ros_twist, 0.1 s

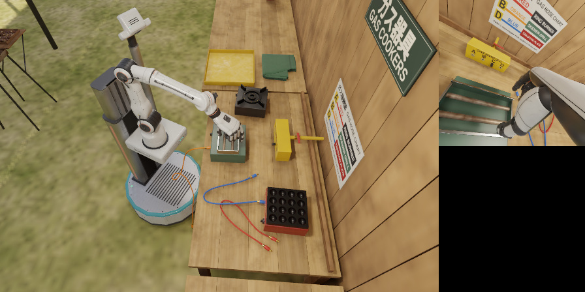R 546 118 1006, 0 1 -100, 99 15 0, 72, tips 22 3 177, 22 131 179, 8 62 106, -14 57 94, -30 56 85. Base. Camera 984 -761 2212, -31 52 -80, 88 48 -2

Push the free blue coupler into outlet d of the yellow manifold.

twist: {linear: {x: 0.122, y: -0.092, z: 0.000}, angular: {x: 0.32, y: -0.04, z: -0.59}}
gripper: {position: 0.058}
thumb: {thumb_x: 0.000, thumb_y: 0.031, thumb_z: 0.000}
index: {index_x: 0.000, index_y: -0.052, index_z: 0.004}
middle: {middle_x: 0.000, middle_y: 0.000, middle_z: 0.000}
ring: {ring_x: 0.000, ring_y: 0.000, ring_z: 0.000}
little: {little_x: 0.000, little_y: 0.000, little_z: 0.000}
cmd_vel: {linear: {x: 0.000, y: 0.000}, angular: {z: 0.00}}
